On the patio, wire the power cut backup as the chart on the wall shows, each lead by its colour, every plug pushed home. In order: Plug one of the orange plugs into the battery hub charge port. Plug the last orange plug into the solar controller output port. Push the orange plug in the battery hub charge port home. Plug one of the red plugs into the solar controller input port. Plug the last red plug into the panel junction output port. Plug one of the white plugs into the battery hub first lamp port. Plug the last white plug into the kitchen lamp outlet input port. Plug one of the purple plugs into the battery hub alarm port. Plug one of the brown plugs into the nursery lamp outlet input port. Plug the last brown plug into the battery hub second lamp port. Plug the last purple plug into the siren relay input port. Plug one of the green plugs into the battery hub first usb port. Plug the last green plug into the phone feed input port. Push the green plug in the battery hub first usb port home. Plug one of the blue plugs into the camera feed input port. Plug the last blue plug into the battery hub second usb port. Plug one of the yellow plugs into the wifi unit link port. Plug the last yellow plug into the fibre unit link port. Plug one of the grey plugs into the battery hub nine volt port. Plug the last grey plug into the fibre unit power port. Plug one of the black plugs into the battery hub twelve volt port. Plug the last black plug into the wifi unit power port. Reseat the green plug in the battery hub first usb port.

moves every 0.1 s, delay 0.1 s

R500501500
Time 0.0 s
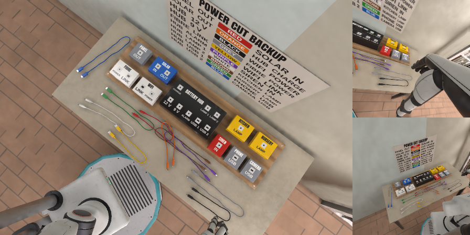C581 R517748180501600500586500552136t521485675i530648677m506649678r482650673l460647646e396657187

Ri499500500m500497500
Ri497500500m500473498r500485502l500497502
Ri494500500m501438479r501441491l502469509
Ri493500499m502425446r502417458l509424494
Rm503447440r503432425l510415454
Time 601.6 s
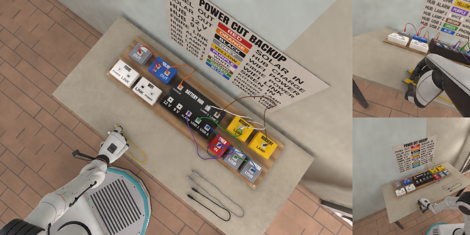C581 R414818279481594529567491574002t525550654i526582656m509564591r486560581l469559573e395667199

Rt501507497r500501499
hold
Rt501504499i500497499r500500499
Rm500500501r500499500l500500501
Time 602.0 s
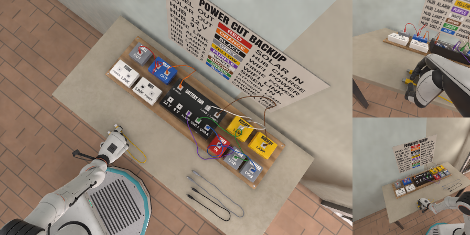C581 R414818279481594529567491574002t525550654i526581656m509564590r486561580l469559572e395667199

R500500499i500496499
R500498499
R500496500r500501500
R500493500
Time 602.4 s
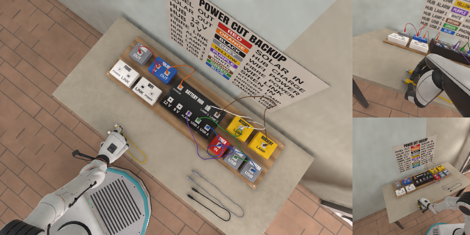C581 R414817279481594529567492574002t525550655i526582657m509564590r486560580l469559573e395667198

R500491499
R500490499
R500490499
R500488500
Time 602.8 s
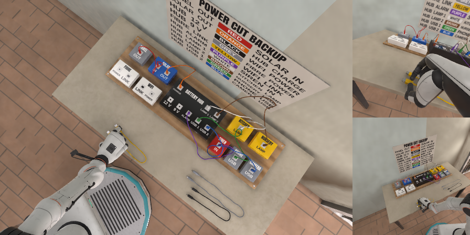C581 R414813279481594529567492574002t525550655i526582657m509564590r486561581l469559573e393664194

R500488500
R499488500
R499489500
R500490499
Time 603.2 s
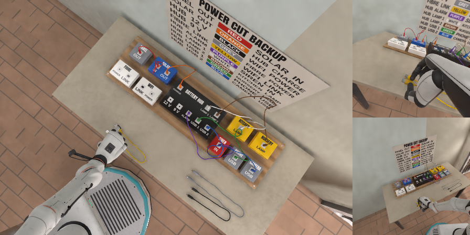C581 R414808279481594529567491574001t525550655i526581657m509564590r486561581l469559573e391662188

R500494499
hold
hold
R502499501501499499500
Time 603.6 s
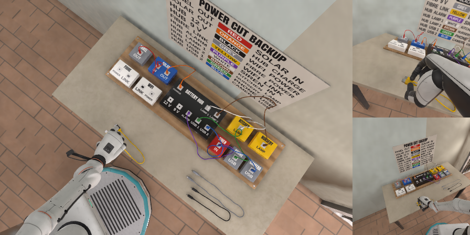C581 R414805279481594528567492574001t525550655i526581657m509564590r486561581l469559573e390661184

R504496503502498497500
R506491507502496494500
R507488511503494492500
R509487513503493491500
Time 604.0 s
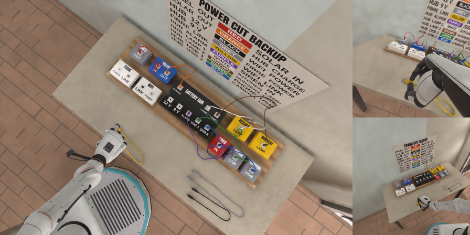C581 R415802281484594530564487576001t525550655i526581657m509564590r486561581l469559573e390660184

R510487513503492491500t500505498i501495498m500500499l501500500
R510487513502491490500t500506497i501494497r499500499l501500499
R510489513502491489500t500507497i501493497
R509492513502491489500t500508496i501492496
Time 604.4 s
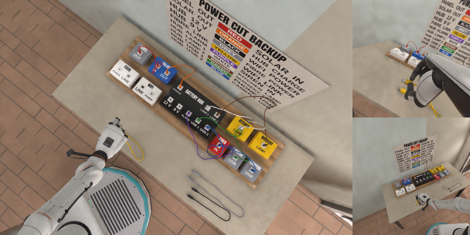C581 R420796287494595532552476582001t525550655i526581657m509564590r486561580l469559573e390660183

R508495513501491488500t501509496i502491495
R508495513501491488500r500501499
R507495513501491489500
R507497512501491490500
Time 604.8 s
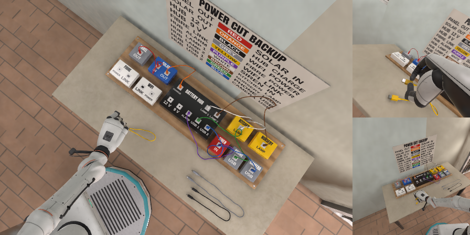C581 R424793293506594533534467588001t525550655i526581657m509564590r485561580l469559572e391661185

R508498511501492489500
R508497511501492489500
R507495512501491489500
R507496512501491489500
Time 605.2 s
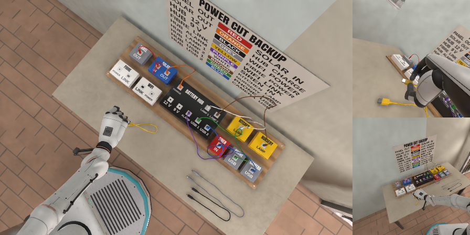C581 R428791298517592535517462591001t525550655i526581657m509564590r486561579l469559572e393662188

R507497511501492488500
R508497511501492488500
R507497511501491488500
R508496511501492489500
